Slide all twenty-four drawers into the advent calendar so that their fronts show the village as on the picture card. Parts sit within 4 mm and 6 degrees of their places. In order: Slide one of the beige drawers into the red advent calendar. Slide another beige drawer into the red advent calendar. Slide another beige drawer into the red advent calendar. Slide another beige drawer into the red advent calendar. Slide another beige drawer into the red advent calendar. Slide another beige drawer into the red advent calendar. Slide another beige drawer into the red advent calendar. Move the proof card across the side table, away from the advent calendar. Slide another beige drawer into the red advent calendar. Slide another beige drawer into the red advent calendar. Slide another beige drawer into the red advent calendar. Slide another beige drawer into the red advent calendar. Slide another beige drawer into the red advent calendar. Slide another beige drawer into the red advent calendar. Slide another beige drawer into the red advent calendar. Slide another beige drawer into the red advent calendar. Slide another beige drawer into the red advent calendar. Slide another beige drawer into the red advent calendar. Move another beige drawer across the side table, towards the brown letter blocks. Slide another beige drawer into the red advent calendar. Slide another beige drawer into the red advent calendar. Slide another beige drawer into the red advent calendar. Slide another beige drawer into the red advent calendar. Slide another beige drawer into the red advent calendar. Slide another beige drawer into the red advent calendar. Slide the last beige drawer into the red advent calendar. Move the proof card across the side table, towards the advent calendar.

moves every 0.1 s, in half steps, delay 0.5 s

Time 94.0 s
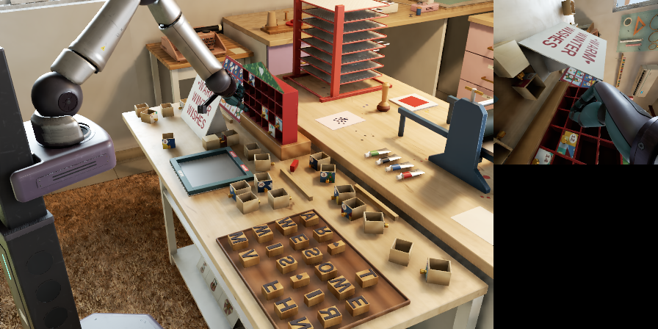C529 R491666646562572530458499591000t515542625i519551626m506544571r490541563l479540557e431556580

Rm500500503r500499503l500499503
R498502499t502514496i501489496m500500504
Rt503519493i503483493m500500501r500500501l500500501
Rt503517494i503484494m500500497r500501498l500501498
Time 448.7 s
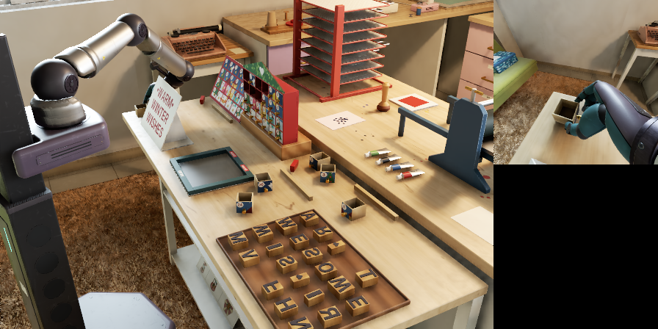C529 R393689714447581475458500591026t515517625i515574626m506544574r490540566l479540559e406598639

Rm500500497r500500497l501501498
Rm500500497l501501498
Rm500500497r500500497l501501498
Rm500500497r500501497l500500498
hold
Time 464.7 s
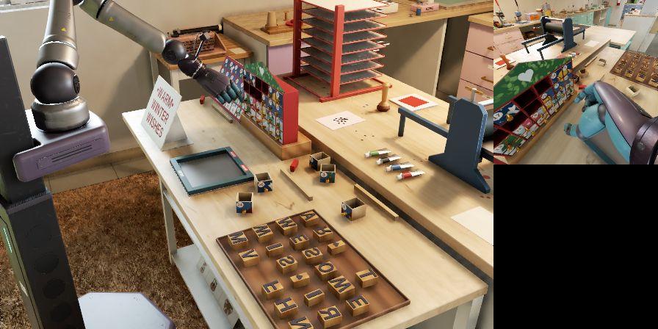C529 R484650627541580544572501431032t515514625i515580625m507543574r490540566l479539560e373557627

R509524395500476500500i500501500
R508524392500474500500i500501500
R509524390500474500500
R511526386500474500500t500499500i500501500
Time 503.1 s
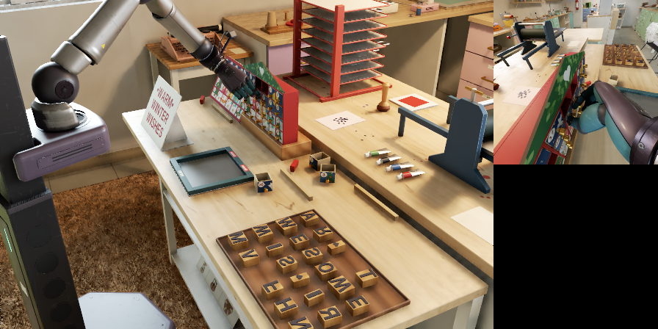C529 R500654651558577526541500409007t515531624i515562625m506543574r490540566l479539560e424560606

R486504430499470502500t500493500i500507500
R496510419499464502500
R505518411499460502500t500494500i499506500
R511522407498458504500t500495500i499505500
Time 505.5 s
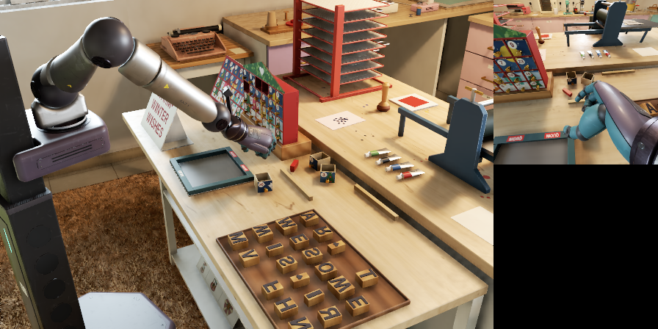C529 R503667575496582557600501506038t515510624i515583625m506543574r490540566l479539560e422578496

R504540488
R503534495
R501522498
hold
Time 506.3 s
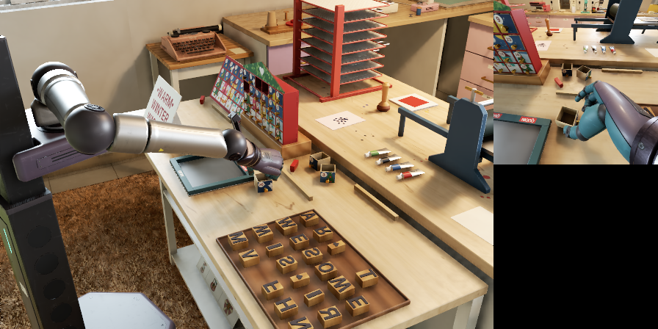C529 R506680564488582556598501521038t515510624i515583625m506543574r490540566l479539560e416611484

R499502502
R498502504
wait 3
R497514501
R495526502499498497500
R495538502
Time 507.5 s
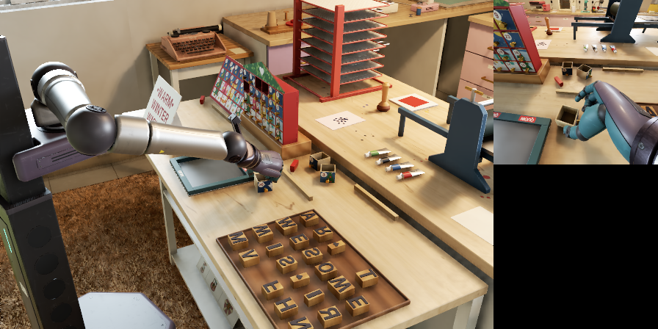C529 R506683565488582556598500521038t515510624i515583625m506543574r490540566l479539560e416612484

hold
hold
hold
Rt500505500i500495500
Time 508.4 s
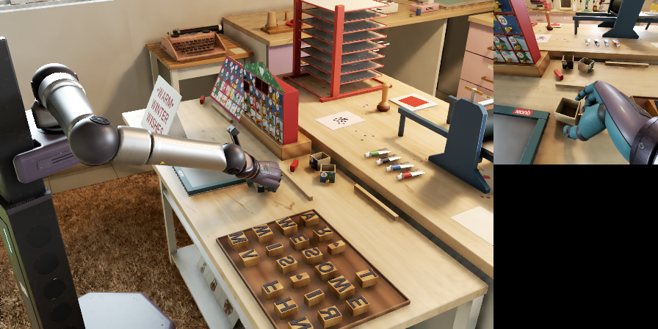C529 R505690565488582556598500521037t515511625i515582625m506543574r490540566l479539560e416617484

Rt500504500i500495500
Rt501500500i500499500
Rt501504499i501496499m500500499l500500499
Rt501509499i501492499m500500497r500500497l500500498
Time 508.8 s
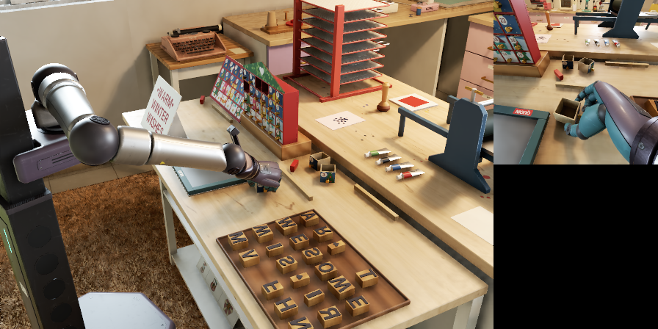C529 R505690565488582556598500521028t515516625i515575625m506543574r490540566l479539560e416617484

Rt500512498i501489498l501500497
Rm500500497r500500497
Rt500512498i501488498m500500497r500500497l501501497
Rm500500497r500500497
Rm500500497l500500498
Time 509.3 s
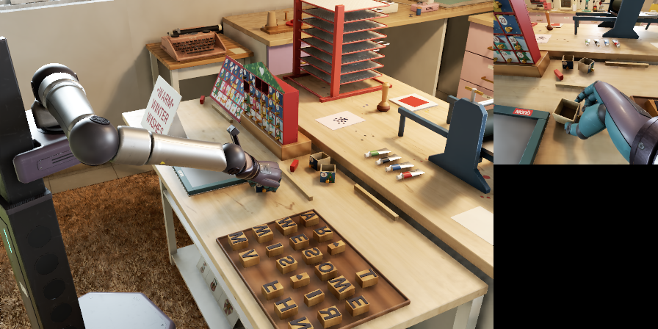C529 R505690565488582556598500521026t515518624i515573625m506543573r490540565l479539559e416617484

Rm500500497r500500497l500500498
hold
R500494500m500500497r500501497l500501498
R500482500
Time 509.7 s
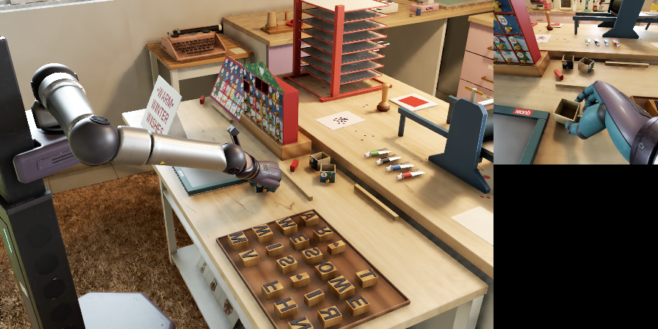C529 R505690565488582556598500521024t515519624i515573625m506543569r490540561l479540555e416617484

R499464502500502500500
R496450503499504502500t501512498m500501498r500501499l500501499
R492438512496504503500e504410506
R490430524490506506500
R486426540484506510500m500501499r499501499l500501499e527346548
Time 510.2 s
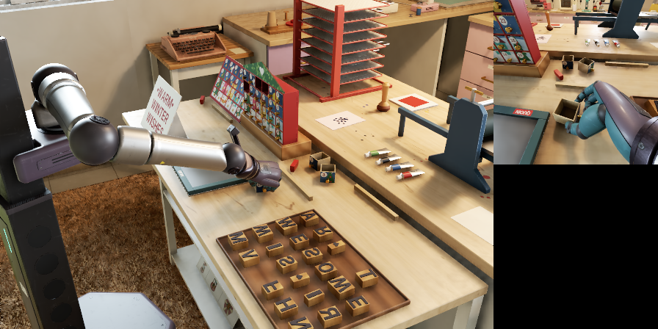C529 R505689565488582556598500521024t515519624i515573625m506544565r490541558l479540553e416616484

R484426557479508514500
R483428570476508517500
R482430579475508519500
R481434582478512518500
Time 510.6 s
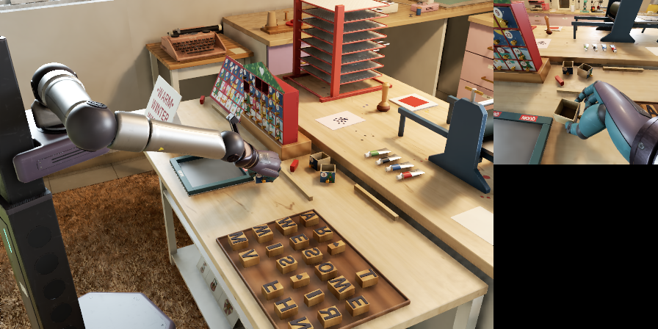C529 R505679566488583554598502519025t515519624i515573625m506544563r490542557l478541552e417603485

R478438583480516517500
R479442581483520516500e497390615
R477448580486524513500
R475456575491528509500
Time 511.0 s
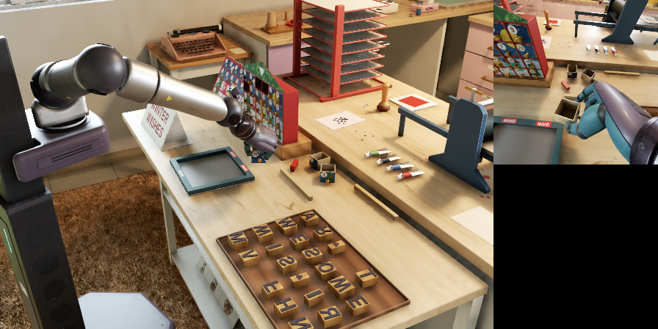C529 R502667576482588544598513514025t515519624i515573625m506545563r490542556l478542551e425575500

R474480565495532504500e480430602
R476476560500534500500
R472490551502534501500
R479480545503534495500
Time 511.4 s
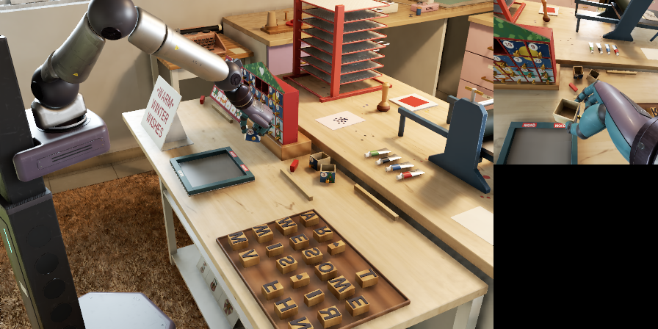C529 R499655590478590537597523501025t515519624i515573625m506545562r490542556l478542551e426556521

R481486542504534493500
R485488539504532493500
R484492537504532493500e462468570
R485492533505530491500
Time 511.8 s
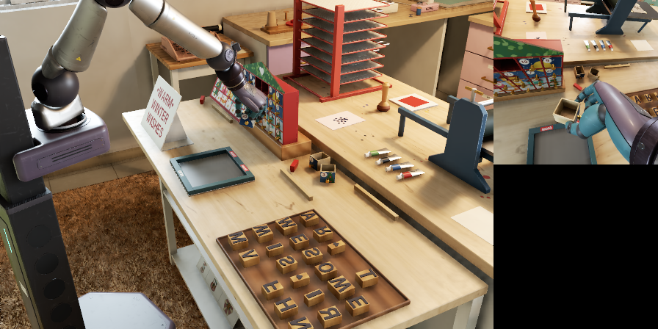C529 R495651600483590539595525483025t515519624i515573625m506545562r490542556l478542551e424545538

R485494533503530490500
R488494532503530490500
R488496532504530488500
R487496529504530488500
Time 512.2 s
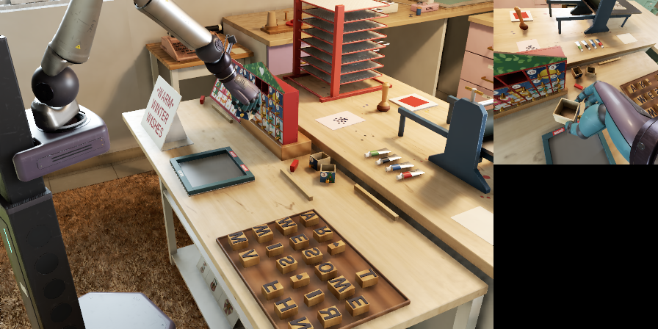C529 R493648608495590543591522465025t515519624i515573625m506545562r490542556l478542551e418539553

R488496528504530488500
R488494528504530488500
R488496528502530487500
R489498530502532487500
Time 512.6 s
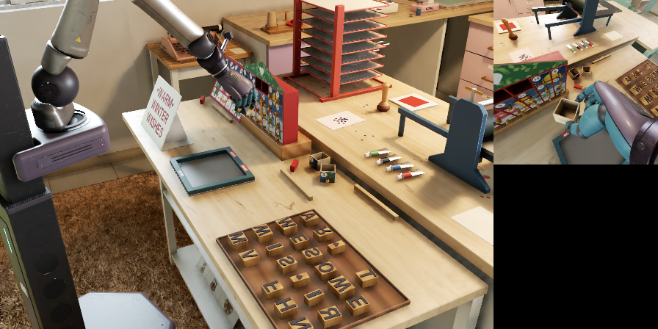C529 R492647613507589544585518450025t515519624i515573625m506545562r490542556l478542551e414536565

R488498532501532485500
R490498533501534485500e499506533
R489498535499534484500
R494498535498534486500
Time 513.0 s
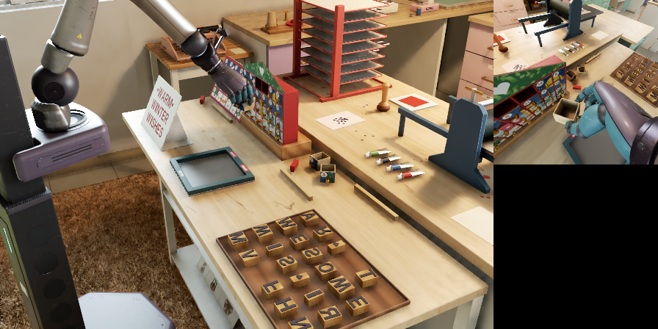C529 R490646618521588544576513437025t515519624i515573625m506545562r490542556l478542551e411536573

R497500537498534486500e497516550
R502500535498532486500e482516567
R510500537499528488500e470518577
R520498535498522490500e474518570
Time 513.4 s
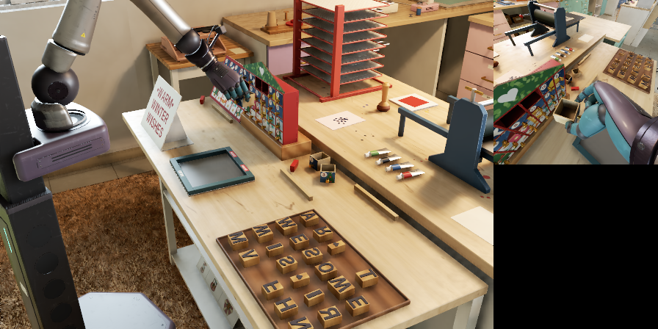C529 R489645624536585538563508423025t515519624i515573625m506545562r490542556l478542551e412538580

R529498531499514493500
R533500523500508496500
R532500516
R524500510
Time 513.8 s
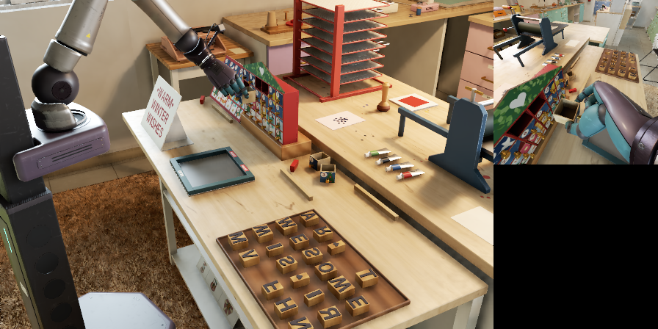C529 R490644630549582529548502412025t515519624i515573625m506545562r490542556l478542551e411542591

hold
hold
hold
hold
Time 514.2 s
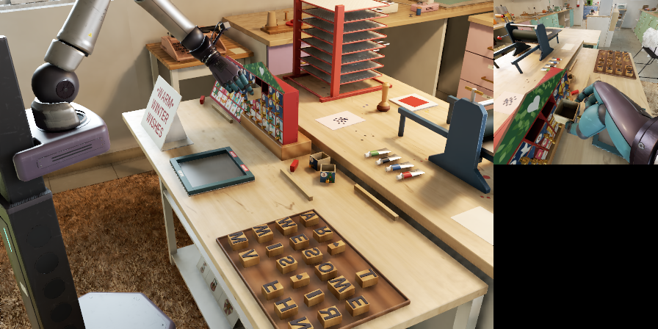C529 R496644634553581525542501409025t515519624i515573625m506545562r490542556l478542551e412546599

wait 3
R500502496
hold
hold
R503500499
R504498502499496497500
R505498503
R506500501499494497500
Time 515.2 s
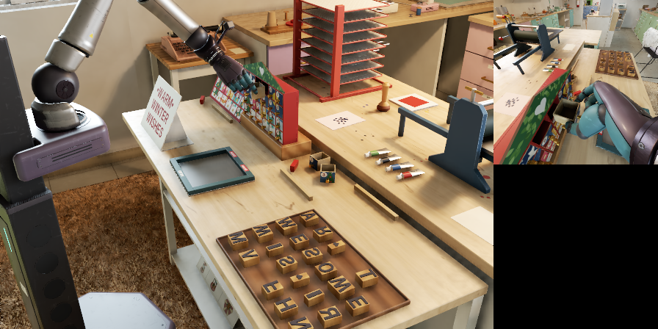C529 R497644635554581526542501409025t515519624i515573625m506545562r490542556l478542551e412546599

R504500500499496497500
hold
hold
hold
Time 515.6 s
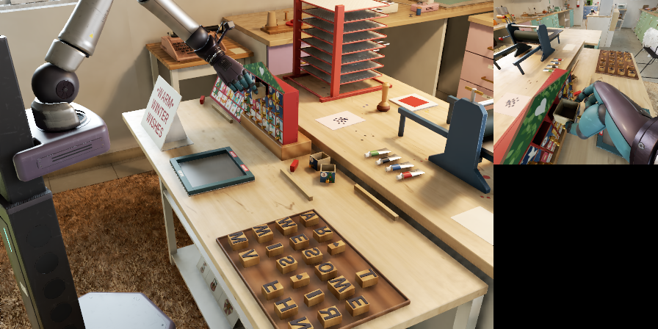C529 R498644635554580526543500410025t515519624i515573625m506545562r490542556l478542551e412546599

R501502498
R503502499
R506502501
R506502501
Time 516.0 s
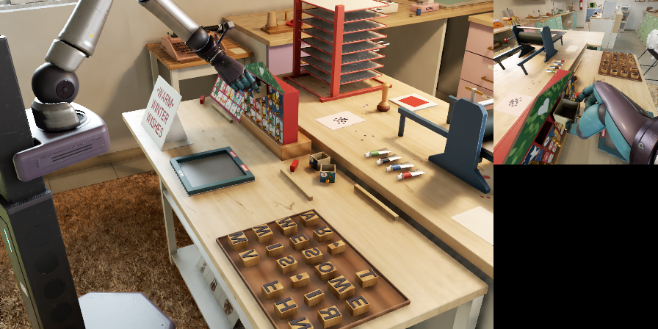C529 R499643636554580526545499411025t515519624i515573625m506545562r490542556l478542551e412546599

R508502502
R510502503
R513502505
R515502505
R517502506
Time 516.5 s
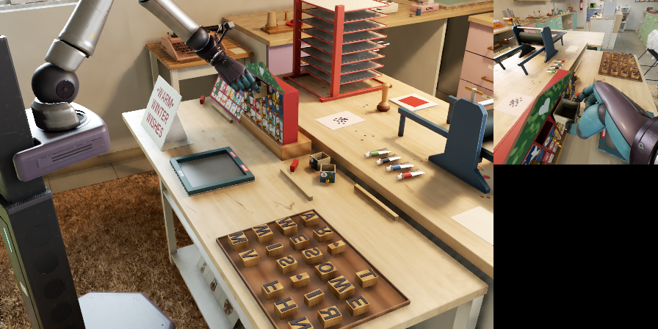C529 R499643636554580526545499411025t515519624i515573625m506545562r490542556l478542551e413547600

R517502506499500502500
R517500506
R515500505
R510502503
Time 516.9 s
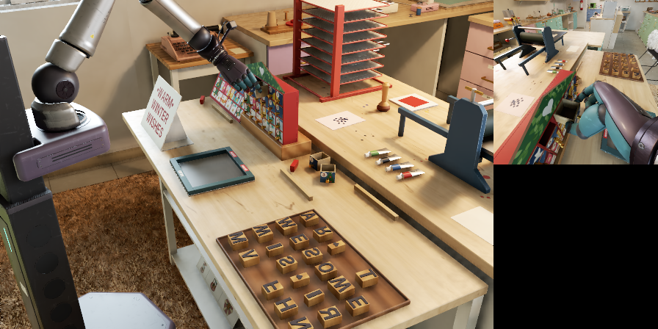C529 R501644637554580526545499411025t515519624i515573625m506545562r490542556l478542551e414548600

hold
hold
hold
Rt501508499i501491498
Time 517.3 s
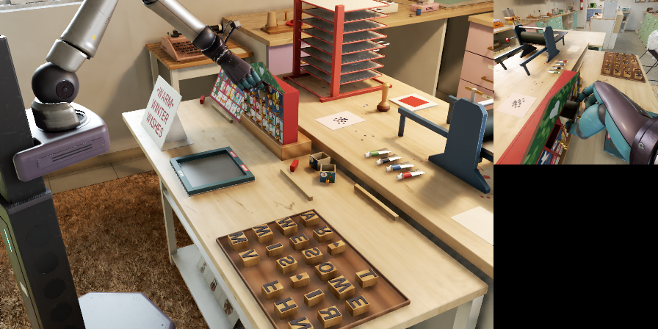C529 R504644638554580526545499411025t515519624i515573625m506545562r490542556l478542551e416550601

Rt500503500i500497500
Rt500499500i500501500
Rt500497500i500503500
Rt500495500i500505500
Rt500494500i500507500m500499505r500500503l501498502
Rt500497500i500505500m500498507r500499504l500499503
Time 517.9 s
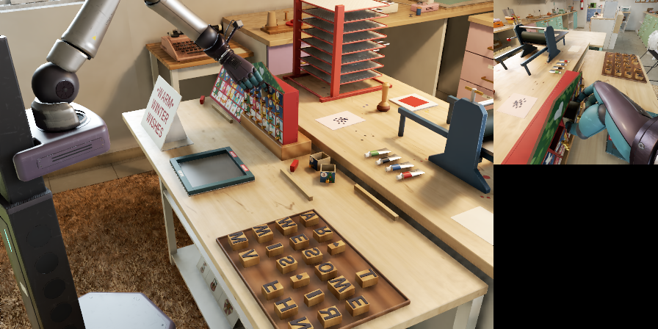C529 R505644639554580526545499411025t515519624i515573625m506545562r490542556l478542551e416550601

Ri500502500m500499508r500498507l500499504
R497500496m500500506r500500504l500499503
R488500492m500500505r500500504l501497504
R475500487r500500502l501498503
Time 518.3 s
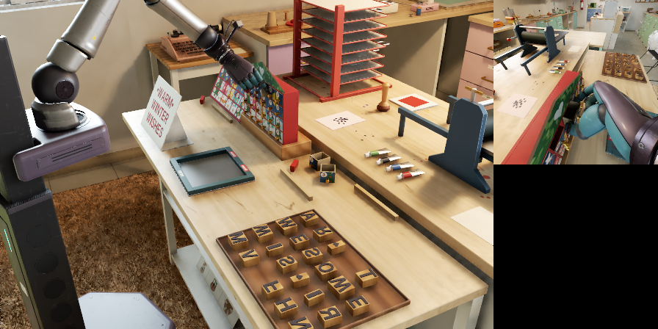C529 R505644639554580526545499411031t515515624i515577625m506545563r490542556l478542551e416550601

R469502486r500500502l501499503
R470502489t500504500i500496500r500499502l500501502
R479502492t501505500
R488502492i500495500
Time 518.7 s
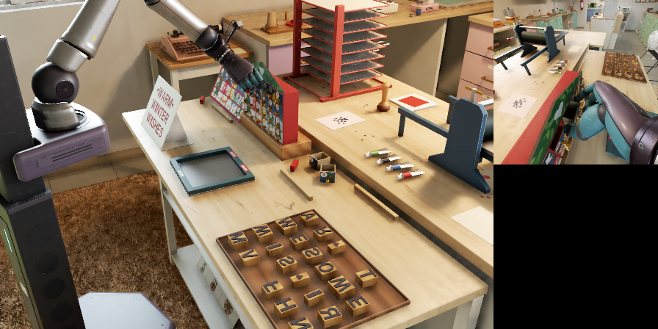C529 R505644639554580526545499411034t514513624i515580625m506544572r490541562l478540555e416550601

Rt500511500i500488500
R500502496t500511500i500487500
R507502499t500511500i501489500
R516500504t500504500i500494500
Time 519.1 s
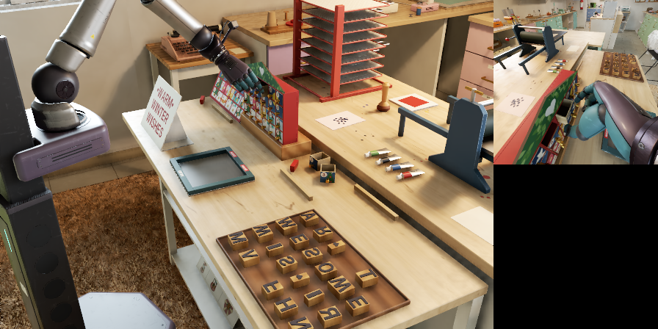C529 R500644637554580526545499411032t515514624i515579626m506543574r490541565l479539559e413547601

R521500506t500504500
R525498508t500501499i500496499
R521500508t500507498i501493498m500500499r500500499l500500499
R519500507t500502500i500501500m500500501r500500501l501500500
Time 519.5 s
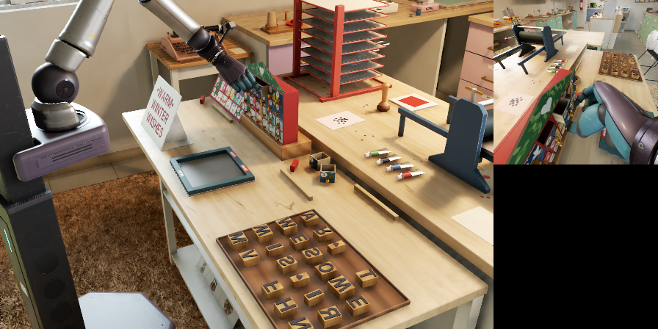C529 R500644637554580526545499411015t515525625i515567626m506543574r490540566l479539559e413547600

R515502505t500503500
R513504505r500500501
Rt500503500i499503500
hold
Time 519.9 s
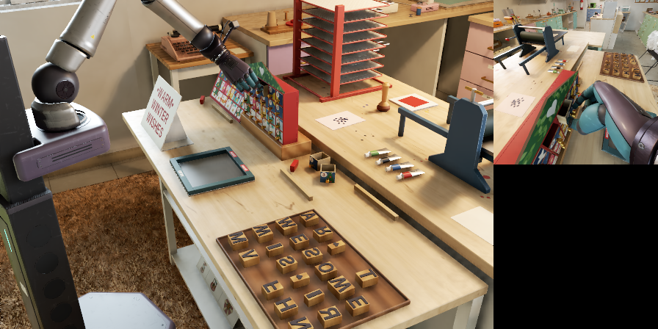C529 R503643638554580526545499411009t515528624i515561625m506543574r490540566l478539559e415549601

Rt500501500i500501500
Ri500499500
Rt500499500i500499500
hold
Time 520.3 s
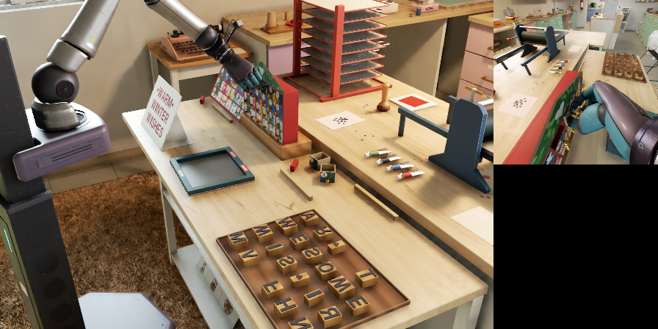C529 R506644640554580526545499411009t515530625i515563625m507544575r490540566l479539559e416551602

R494500495t500499500
R481496488
R470492480500498500500t500496500i500503500e481470472
R459488470499494502500
R460492459498490504500t500492500i500508500
R468500448496482507500
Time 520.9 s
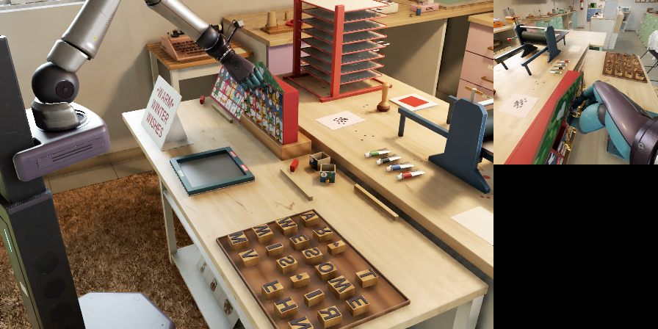C529 R506644640554580526545499411007t515531624i515563625m507544575r490540566l479539559e416551602

R478510437494476512500t500492500i499508500
R490518427490470515500
R500522421489468517500t501494500i500506500
R510526415487464516500t500496500
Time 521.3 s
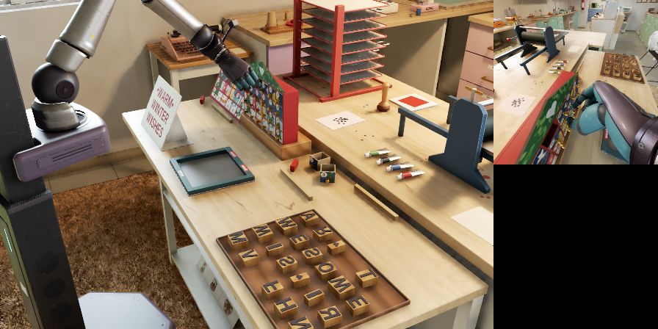C529 R500642636552581527548499412013t515527624i515566625m507544575r490540566l479539559e413546598

R517528410486464515500t500496500i500505500
R522530408486462515500t500497500
R528532409486462513500t500496500i500504500
R535536413488462510500
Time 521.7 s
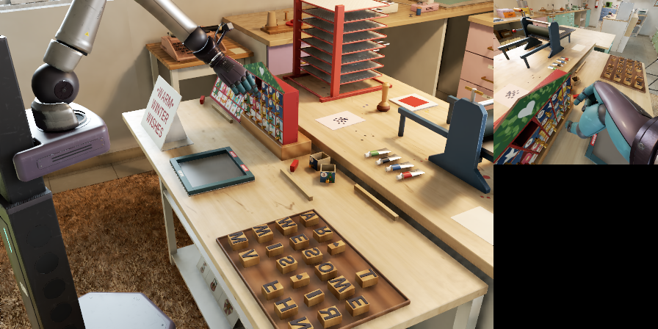C529 R497644625541586531561499421025t515519624i515574625m507544575r490540566l479539559e411541590

R544538417492464507500t500497500i500503500e532506458
R556542421494464504500
R569540425497466501500t500498500
R577542427503468499500i500501500
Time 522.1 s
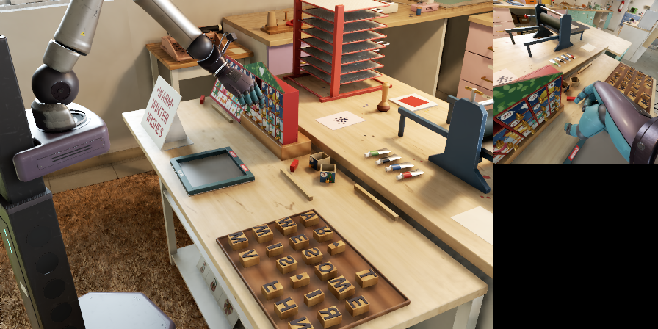C529 R500649610526591531577499436032t515515624i515579625m506544575r490540566l479539559e413539583

R585542431508472497500
R593540433512476495500
R598536440514478494500
R601534448517480493500
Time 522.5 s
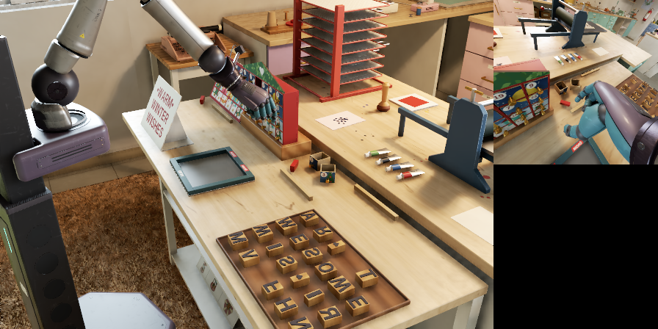C529 R509655597516594531589500454036t515512625i515582625m506544575r490540566l479539559e421542578

R597532455519482494500
R590534460519484494500
R582534467519486494500
R575536471518488496500
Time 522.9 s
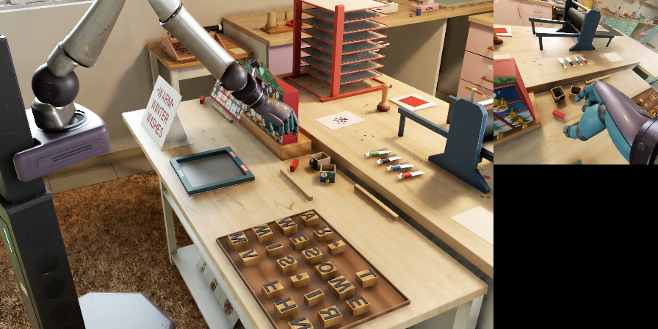C529 R524661586512592538595500469037t515511625i515583625m506544575r490540566l479539559e435552556

R567536474515490497500
R558540478513492497500
R546542485511494496500e525560490
R533544492
